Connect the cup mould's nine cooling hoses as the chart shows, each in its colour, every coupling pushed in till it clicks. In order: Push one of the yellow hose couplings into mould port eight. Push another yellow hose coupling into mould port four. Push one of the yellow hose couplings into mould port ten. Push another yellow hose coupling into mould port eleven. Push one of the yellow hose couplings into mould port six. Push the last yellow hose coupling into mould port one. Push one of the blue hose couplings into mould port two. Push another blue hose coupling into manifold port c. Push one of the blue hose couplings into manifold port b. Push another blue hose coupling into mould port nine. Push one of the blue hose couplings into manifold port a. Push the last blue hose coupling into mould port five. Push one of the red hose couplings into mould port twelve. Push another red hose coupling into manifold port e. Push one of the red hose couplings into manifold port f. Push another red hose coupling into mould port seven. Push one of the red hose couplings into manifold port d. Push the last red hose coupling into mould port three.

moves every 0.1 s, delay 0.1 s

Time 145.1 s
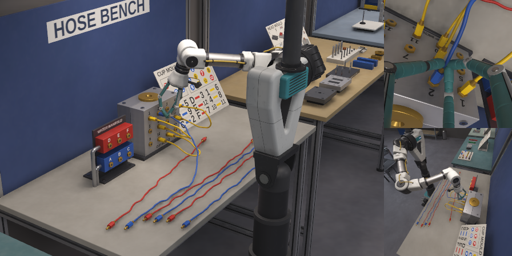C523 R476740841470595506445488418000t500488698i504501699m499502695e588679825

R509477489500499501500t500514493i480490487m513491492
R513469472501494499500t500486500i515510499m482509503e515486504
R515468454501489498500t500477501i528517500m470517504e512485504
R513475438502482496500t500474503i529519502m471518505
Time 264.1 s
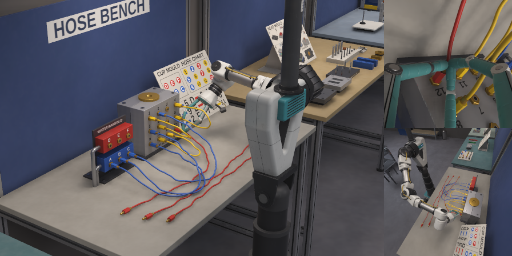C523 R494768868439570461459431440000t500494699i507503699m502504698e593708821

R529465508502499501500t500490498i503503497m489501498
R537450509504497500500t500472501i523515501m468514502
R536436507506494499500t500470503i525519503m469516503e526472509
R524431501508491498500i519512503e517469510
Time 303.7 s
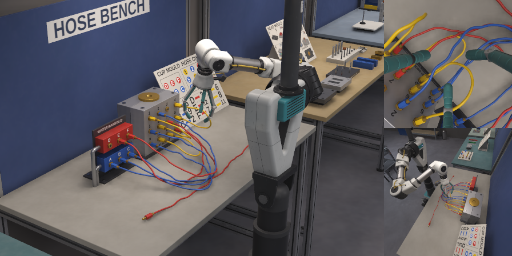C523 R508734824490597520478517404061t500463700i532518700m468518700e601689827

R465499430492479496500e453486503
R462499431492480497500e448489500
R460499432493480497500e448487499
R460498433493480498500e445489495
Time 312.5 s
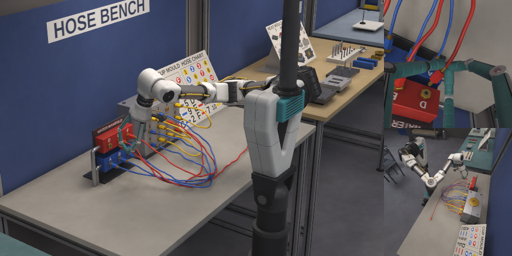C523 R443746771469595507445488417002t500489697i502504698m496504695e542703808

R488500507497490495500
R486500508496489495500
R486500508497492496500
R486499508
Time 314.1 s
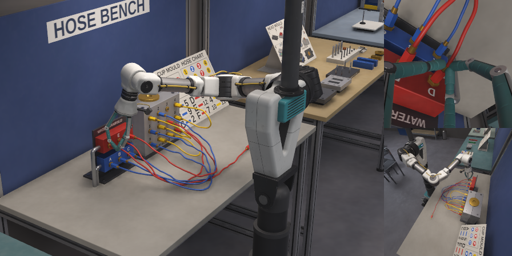C523 R431746778475597498455487412002t500490697i504505698m498505694e534697805

R492498507
R495498504m539473472
R498499501
R500499499
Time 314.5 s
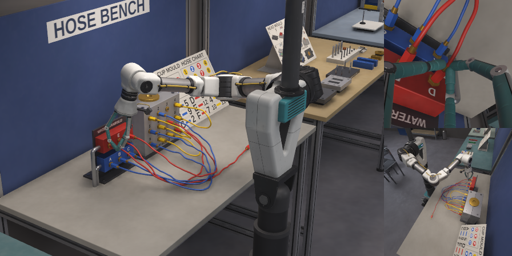C523 R431746778475597499454487412002t500490697i504505698m499505694e534697805

hold
hold
hold
hold
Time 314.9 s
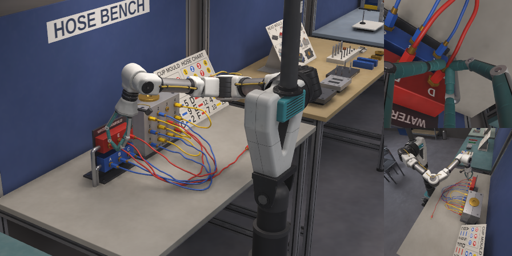C523 R432746778475597499454487412001t500490697i504504698m498505694e535697805

R504489496t500539480i452470463m539474472
R512479494t500525488i467479477m525482484
R528469496500503500500t500497499i500498496m495499500
R546463500500507499500t500477503i525513501m473512505
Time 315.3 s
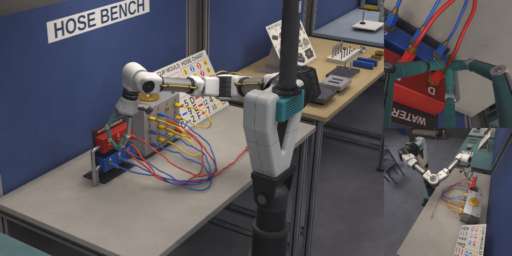C523 R433744778474597499454487412001t500489697i503504698m499504694e536696807

R562465509500512498500t500473503i530516502m466515506
R568478520500515497500t500480503i524514503m477513504
R567490529499517497500i508504500m493504500
R566495533499518497500e557492530
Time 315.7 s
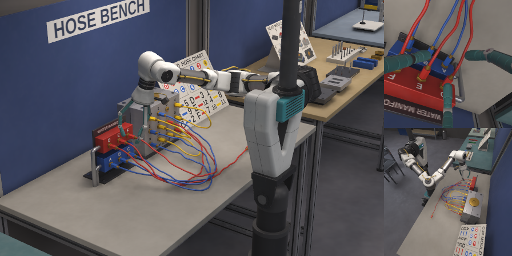C523 R452735783476597502442487419061t500463700i532518699m468518700e549696815

R567496534500519497500e561484530
R566496534500519497500e564482528
R565497536500519497500
R564498537500519497500
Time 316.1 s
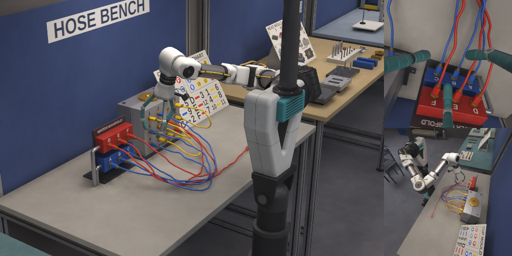C523 R470734792478597506429488431060t500463700i532518699m468518699e563692822

R563498539500519497500
R563499540500519498500
R561498542501519498500
R561499543501519498500
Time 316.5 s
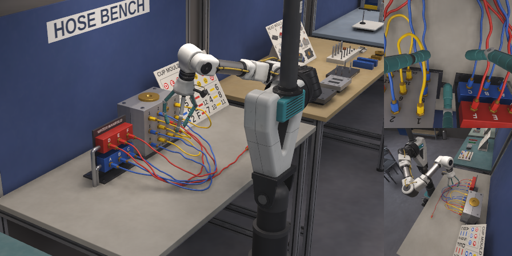C523 R489734805481598510416490446060t500463700i532518699m468518699e582690827

R560498543501519499500
R560499543501519499500
R560501543501519499500
R560504543501519499500
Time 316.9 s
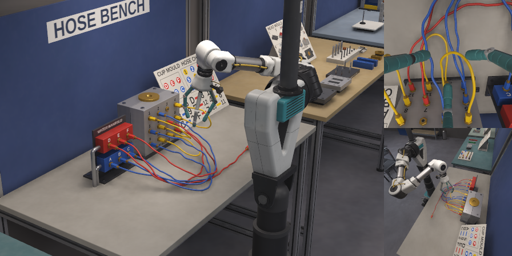C523 R510734820485598515406491466060t500463700i532518699m468518699e607685827

R559511542502520500500
R558517540502520500500
R556526537502520500500
R554532536502520500500
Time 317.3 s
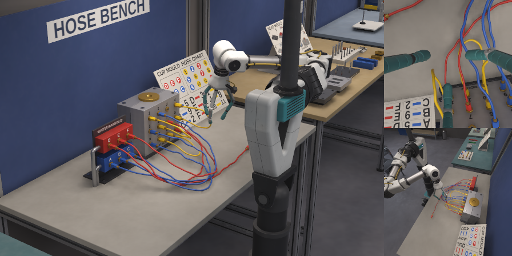C523 R527739833488598519401491486060t500463700i532518699m468518699e626679823

R553538534503520501500
R552541533503519501500
R551543531503519502500
R550544531503519502500
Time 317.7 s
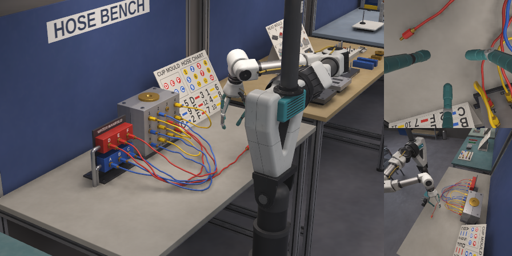C523 R543751844492597523401490506060t500463700i532518699m468518699e640673817

R548542530503518502500
R545539528503517502500
R537532522503514501500
R529525517502511501500
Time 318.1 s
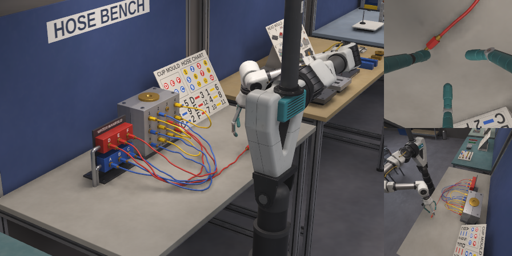C523 R557764853495596526404488524060t500463700i532518699m468518699e646668813

R518515510502507501500
hold
R504502501
hold
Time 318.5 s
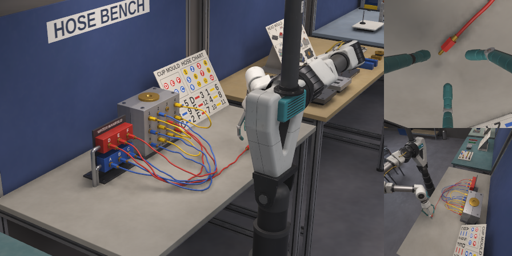C523 R562768856495596528405487529060t500463700i532518699m468518699e648667812

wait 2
R497504494500502500500t500506499i495498500m505498500
R494510489500505500500t500512499i491495500m510495500
R491520483500508500500t500512500i490494500m510494500
R490527481500509499500t500504499i495497499m505497499
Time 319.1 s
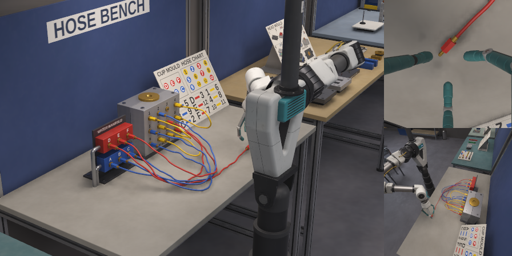C523 R561769856496596528406487531049t500470699i527516699m473516699e647667812

R492528483500507499500t500518494i477487492m523487492
R494525488500505500500t500502500i498499500m502499500
R497520494t500513497i485491495m515491495
R499515496t500492503i510506504m490506504
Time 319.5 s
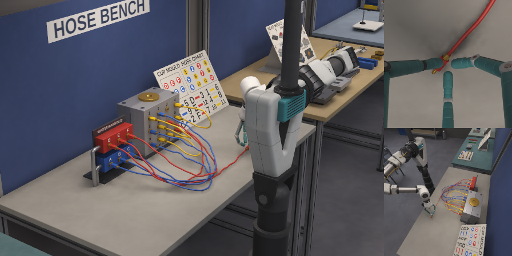C523 R559777851499596528408488538012t500485696i510506695m491506695e643673815

R500509498
R500504498500500500500t500491503
hold
hold
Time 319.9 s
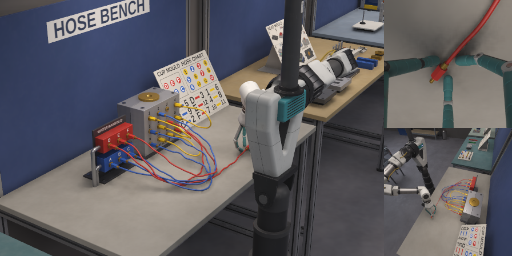C523 R559781851499596528409487539029t500479699i517510698m481511699e642675815

Rt500503501i498499501m504498500
R500502499
R500503499t500504500i498498501m504498500
Rt500504500i497497500m503498500
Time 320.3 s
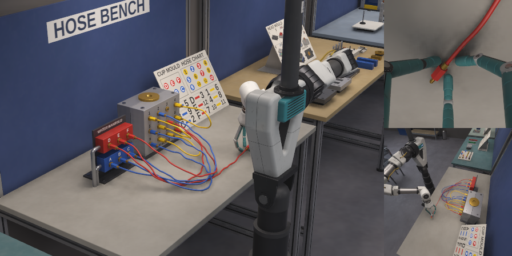C523 R559781850499596528409487539023t500482699i515510699m485509699e642675815

Rt500504500m503498500
Rt500504501i498498501m503498501
Rt500503501i498498501m504498501
Rt500498501i498498501m499500500
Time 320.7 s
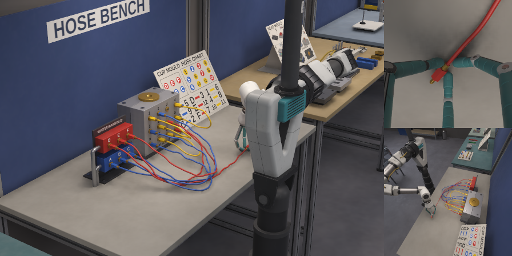C523 R559781850499596528409487539015t500487700i511508699m487508700e642675815

Ri497497500
Ri496497500
Rt500498500i496497500
Ri496497500
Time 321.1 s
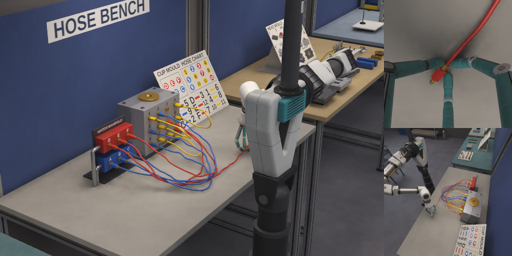C523 R558781851499596528409487539014t500486699i508506700m486508700e642675815

Ri496497500
R501500499i496497500
R501489498t500498501i496496500
R500475498500499500500i495496500
